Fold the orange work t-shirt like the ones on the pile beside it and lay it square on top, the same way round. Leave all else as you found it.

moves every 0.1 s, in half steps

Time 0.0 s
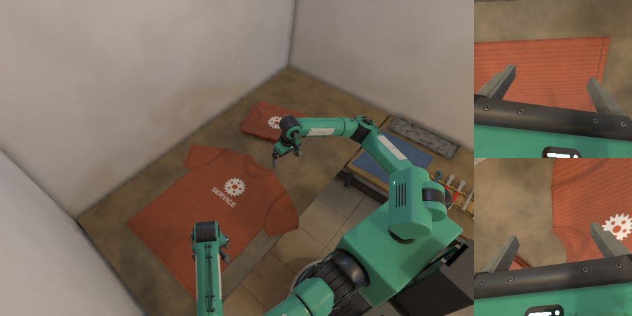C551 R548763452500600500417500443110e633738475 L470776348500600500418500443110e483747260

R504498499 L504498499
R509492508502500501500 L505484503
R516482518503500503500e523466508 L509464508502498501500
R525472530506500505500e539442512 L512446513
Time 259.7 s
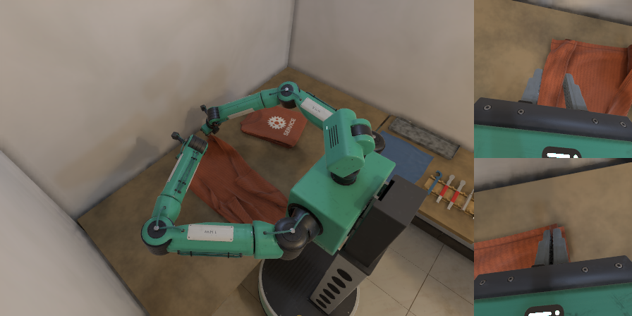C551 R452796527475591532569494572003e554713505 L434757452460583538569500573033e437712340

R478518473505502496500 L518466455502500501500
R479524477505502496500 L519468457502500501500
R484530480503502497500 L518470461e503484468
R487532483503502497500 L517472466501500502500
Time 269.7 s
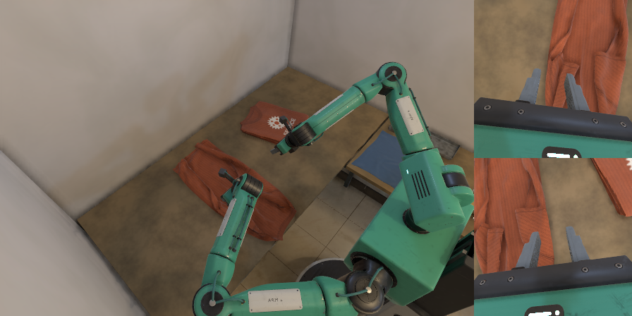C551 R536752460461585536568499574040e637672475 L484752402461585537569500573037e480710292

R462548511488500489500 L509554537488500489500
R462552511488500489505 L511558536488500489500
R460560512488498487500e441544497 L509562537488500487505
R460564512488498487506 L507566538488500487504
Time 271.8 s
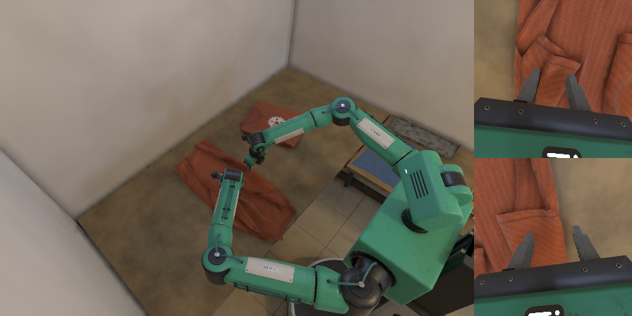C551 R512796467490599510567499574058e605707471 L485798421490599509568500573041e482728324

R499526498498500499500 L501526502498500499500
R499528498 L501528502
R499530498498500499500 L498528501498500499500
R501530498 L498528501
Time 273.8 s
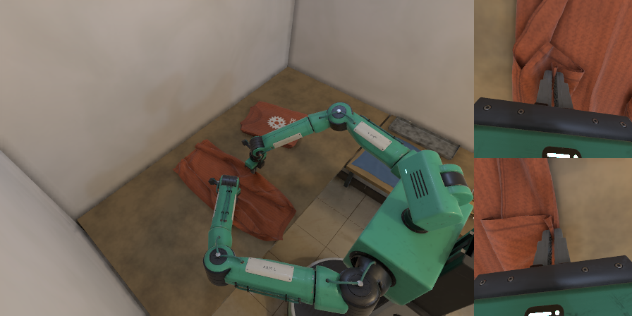C551 R514807469492599507567500574004e604715471 L482809420492599507568500573003e483733325

R505498503 L499498496
R505498503 L499498496
R505498503
R504496501 L501496498
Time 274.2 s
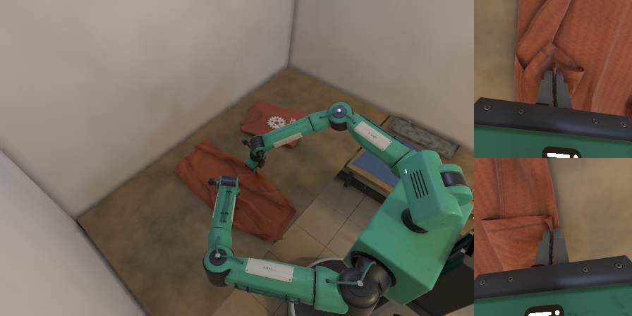C551 R514807470493599507567500574003e604715471 L481809419493599507568500573003e483733324

R506488500500504500500 L503488495500498500500
R511480501500506500500 L502478491500496500500
R515472502500506500500 L499468488498494501500
R516468504500508500500 L499462488498492501500
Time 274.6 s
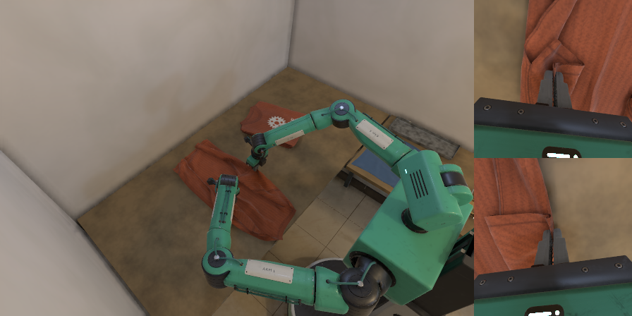C551 R516802470493599507570500571003e606712472 L481804417492600506566501575003e482731323

R516468506500508500500 L499462488500490500500
R516468504500508500500 L498466486500492500500
R513470502500506500500 L497468488500494500500
R511474501500506500500 L499474490500494500500
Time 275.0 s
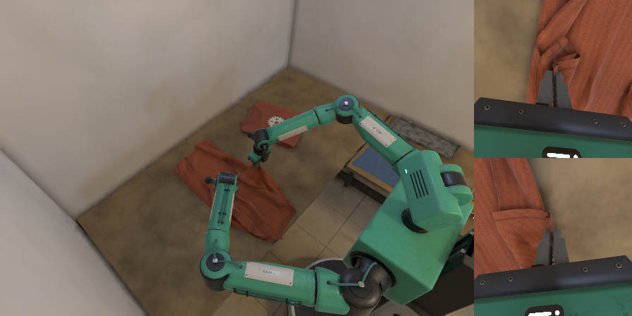C551 R519796472493599508574500568003e609707474 L480797415492599506561500579003e481728320

R508486500 L500484494
R504496501
hold
hold
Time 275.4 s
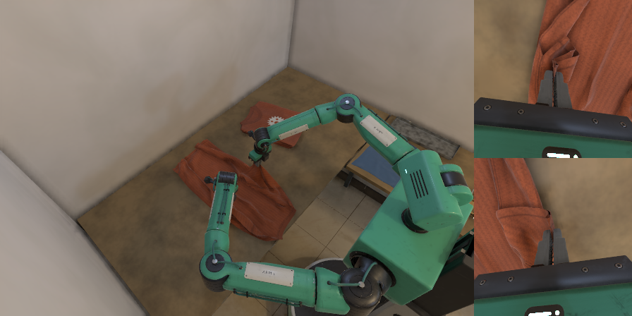C551 R519795472493599508574500567003e610706474 L480796415492600506560500580003e481727319

hold
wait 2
R514494504500504500500e500494500 L497494488501496502500
R524490512500510500500 L489490478501492502500
R533486513500512500500 L485486469500488500500
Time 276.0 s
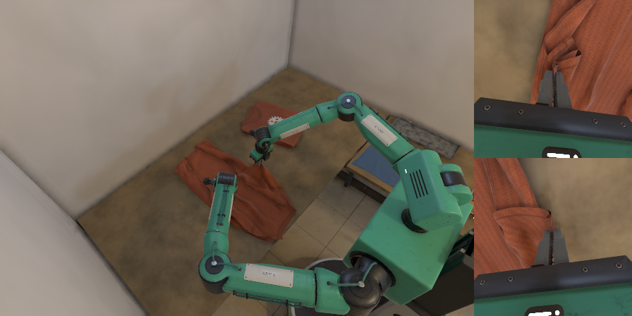C551 R521794473494599508577500564003e612704475 L479795412491599506558501581003e481727317

R537488514500512500500 L486484465500488500500
R540490517500514500500 L484486461500486500500e495486468
R542490517500516500500 L482486459500484500500e495486470
R546490516500518500500 L483488455500484500500e496494466
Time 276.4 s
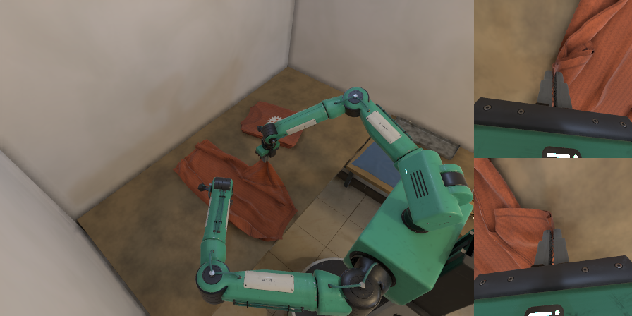C551 R530792477494599509583500556003e619701479 L475792404491599505549500587003e479724309

R551494516500518500500 L483492451498484501500
R551494516500518500500 L483494449498482501500
R552498514499518498500 L482496447500482500500
R556504513499520498500 L484500444500482500500
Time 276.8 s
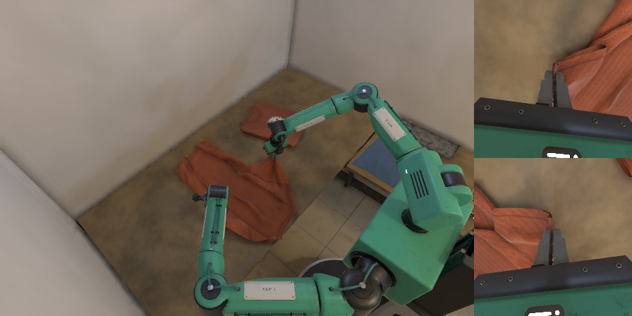C551 R540792480496599509590500544003e628699482 L471791393490599503538501593003e479724299

R556506513500522500500 L485506442500480500500
R555510511500520500500 L487510441500480500500
R556514507500520500500e537510514 L489510443500480500500
R556514505500520500500e542522517 L491512442498480501500
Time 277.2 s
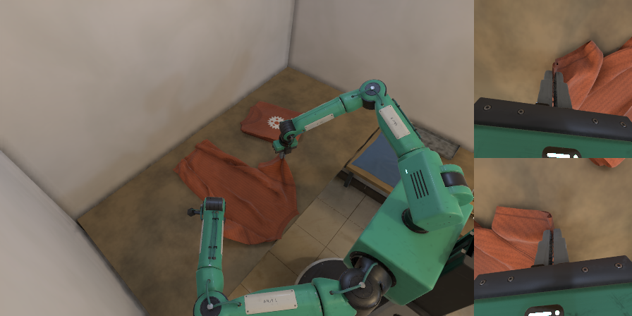C551 R552794483497599510596500530003e638698485 L468794381490599502523500597003e480725287

R555514503500518500500e542520515 L494514443498480501500
R552516501500516500500 L497516449500482500500
R548518499499516498500 L498516451500484500500
R544518495499514498500e532522509 L501518452500486500500
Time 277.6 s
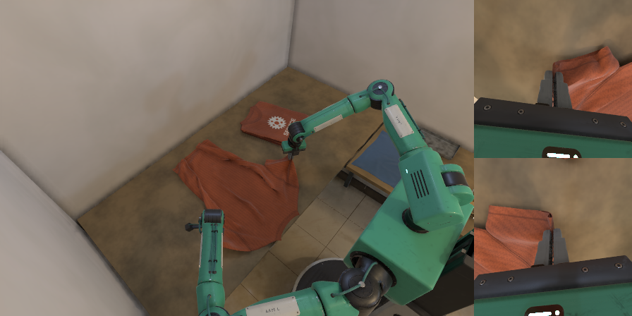C551 R563798483499599510599500517003e646701488 L467797369489599500510501599003e482726278

R543518496500512500500e534534511 L502520456500486500500
R541520496500512500500e529528508 L503520462500488500500
R536518496500510500500 L504518465500488500500
R531518493500508500500 L503516468500490500500
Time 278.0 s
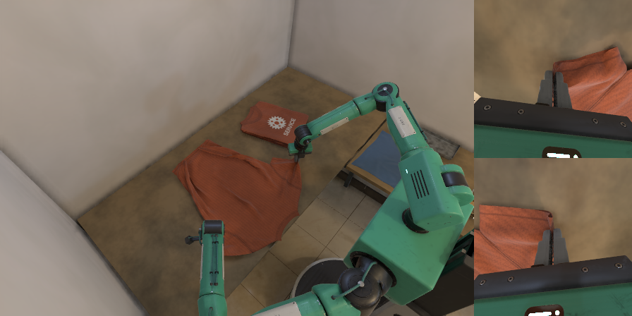C551 R571802483500599510600499509003e654706490 L467802361489599500500501600003e484727270

R527514494500508500500 L503514474500492500500
R517508495 L502508485
R506502498500502500500
hold
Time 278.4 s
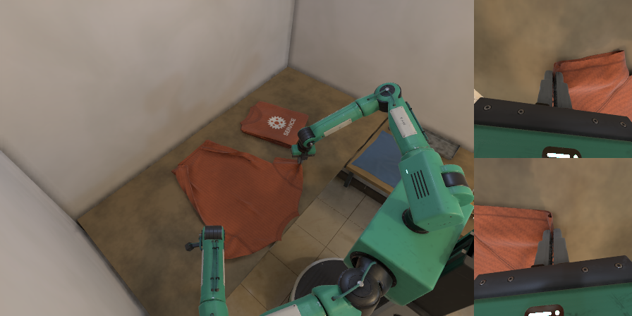C551 R575804482500599510600500505003e656707490 L467804357489599499497500600003e485727268

hold
hold
hold
hold
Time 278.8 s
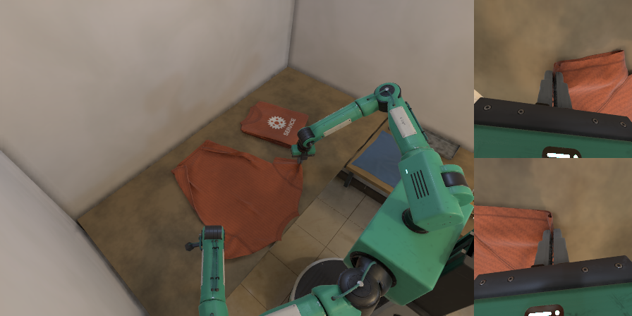C551 R574804482500599510600499505003e656707490 L467804357490599499497501600003e485727268

hold
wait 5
L502484499500504500500
L504468501500510500500
L505460503500512500500
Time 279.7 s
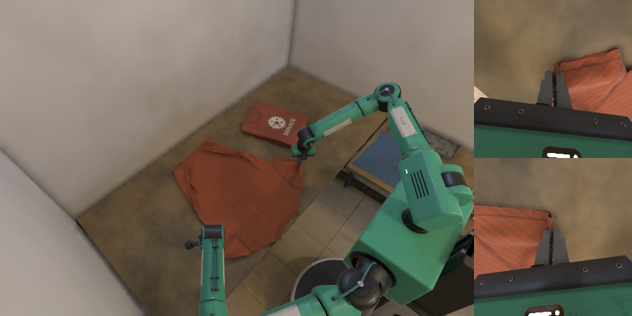C551 R574804482500599510600499505003e656707490 L467801357490599500501500600003e485727267

L506460505500514500500
L506458507498514501500e497480503
L509456508498514501500
L512454513498516501500
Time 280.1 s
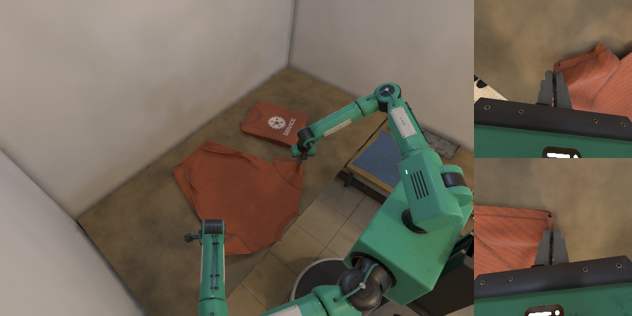C551 R574804482500599510600499505003e656707490 L468792359489599500511501599003e485723267

L517454516498518501500
L520454519498518501500
L523454522498518501500
L525454528498518501500
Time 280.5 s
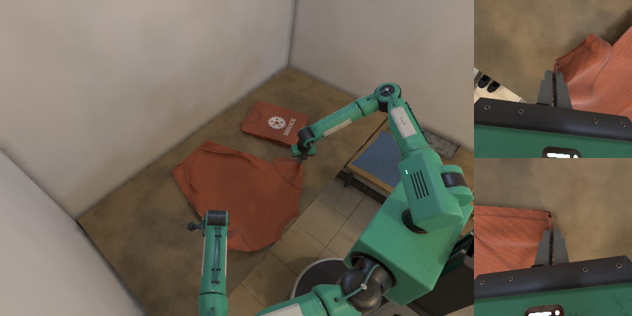C551 R574804482500599510600499505003e656707490 L472783363489599500524502597003e484720270

L528456531498520501500
L533458534498520499500
L536460537496520501500
L538464543496520501500
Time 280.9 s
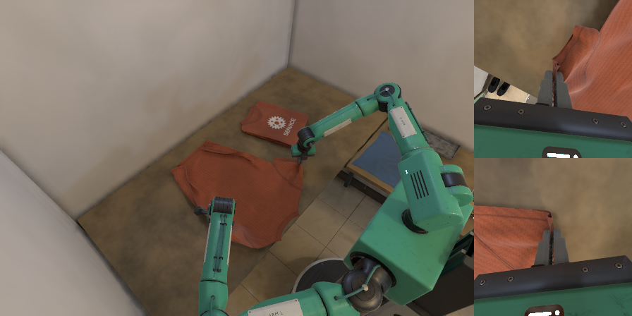C551 R574804482500599510600499505003e656707490 L478774371489599500538505592003e482718278

L541466546498522501500e490484553
L543470548496522501500e492478559
L546474551497522503500
L549478554497522503500
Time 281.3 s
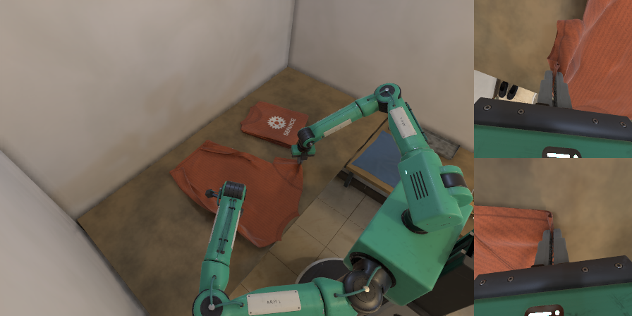C551 R574805482500599510600499505003e657707490 L487768382487599499553507584003e480714290

L550482556497522503500
L550488556497522503500
L550494558499522502500
L552500558499522502500
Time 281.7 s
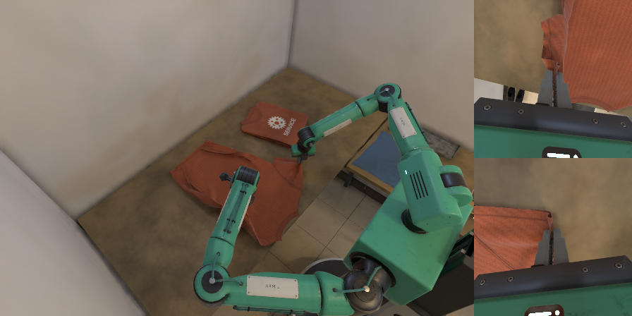C551 R574804482500599510600499505003e657707490 L497765395485599499566511574003e480712306

L552504558497522503500
L552508556497522503500e512494578
L551514554497522503500
L547520553499522502500
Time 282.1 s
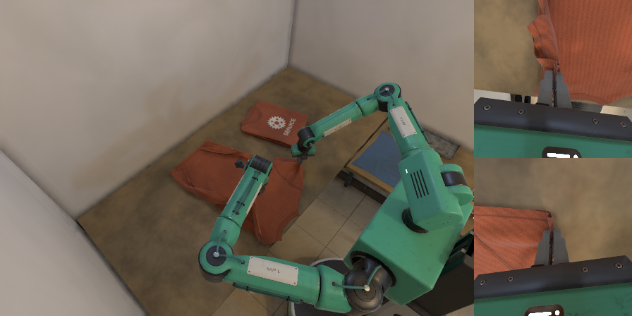C551 R574804482500599510600499505003e656707490 L508767407483598499577514562003e482711322

L546526551499522502500
L543528548499522502500
L541530542499522504500
L538534539499522504500
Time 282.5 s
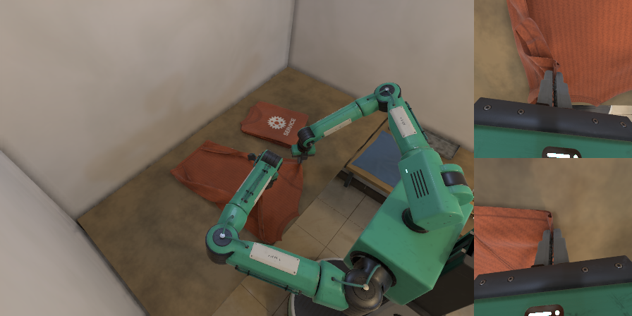C551 R575805482500599510600499505003e656707490 L517774418480598500586517548003e486714336

L535538536501520502500
L530540533501520502500
L525542530501520502500e517518537
L524542526501520502500
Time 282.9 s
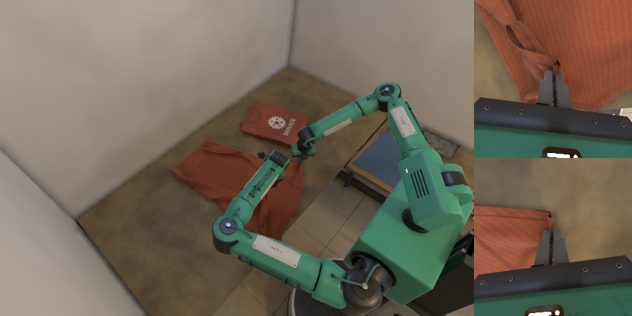C551 R575804482500599510600499505003e656706490 L524783426479598503592519535003e489719345

L521542523501518502500
R501498498 L520544517501518502500
L517542516501518502500
L512540511500516500500
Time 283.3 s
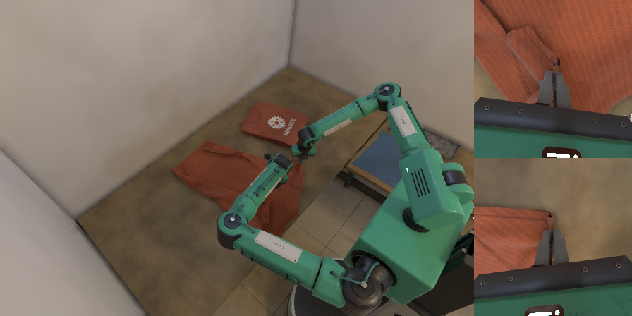C551 R575805482500599510600500505003e656706490 L528793431478597505595520522003e492723350

L509540508500516500500
L507538504500516500500
L505538503500514500500
L502534501502512499500
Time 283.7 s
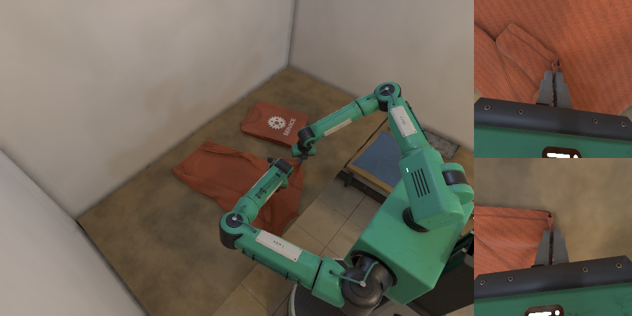C551 R575804482500599510600500505003e656706490 L530802433479597507597520511003e494728352

L502530499502512501500
L501518498
L501504498500502500500
hold
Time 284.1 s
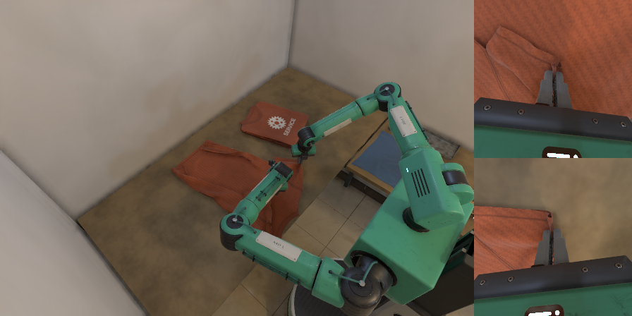C551 R575804482500599510600500505003e656706490 L530806433479597509598521506003e494730352

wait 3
L497498497
hold
L499498496
hold
hold
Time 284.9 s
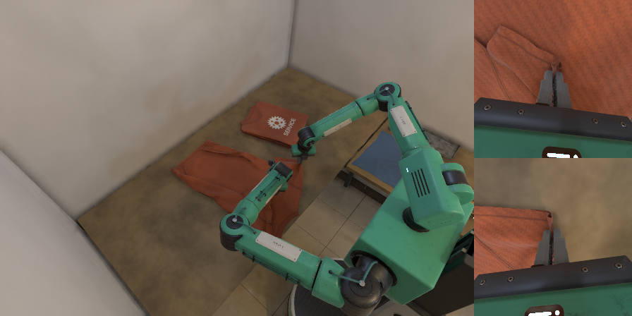C551 R575804482500599510600500505003e656706490 L530806433479597509598521506003e494730351

L506498498500500500514
L510498497500500500517
L512498499
L512498499500502500509
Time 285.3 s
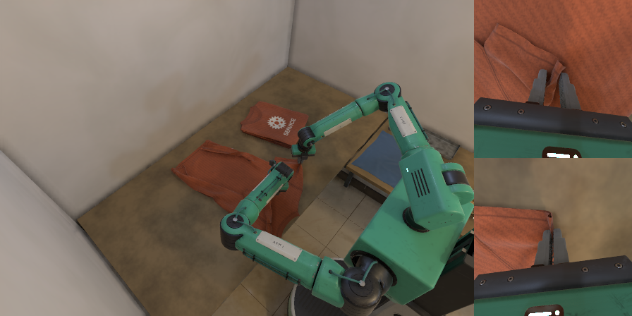C551 R575804482500599510600500505003e656706490 L531806433479597509598521506020e494731352

L512500499
L512498499500500500500
L522492498
L530484497502498499500
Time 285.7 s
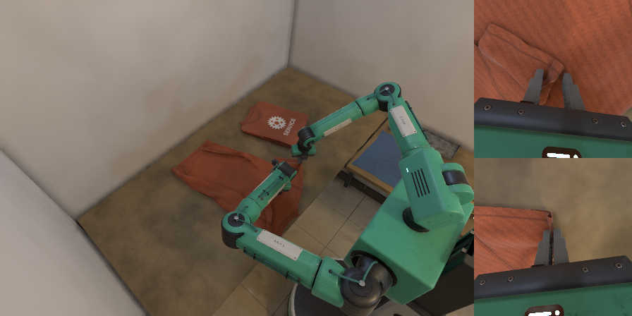C551 R575804482500599510600500505003e656706490 L535806433479597509598521505029e495731354

L521470494503494497500e499484502
L504456491507490496500
L492442486508488493500
L486434481510488491500
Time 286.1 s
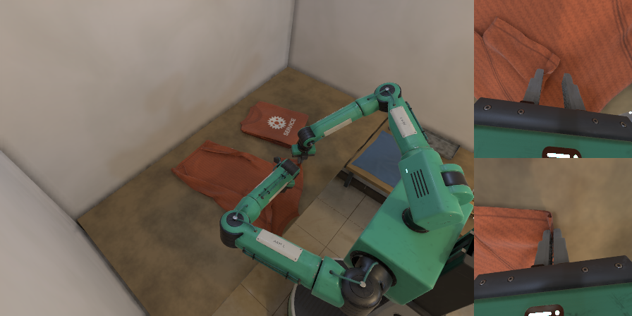C551 R575804482500599510600500505003e656707490 L537797432481597512598517512029e493726351

L481436476510486493500
L476442476510486497500
L467444472510486497500
L458448469512484497500
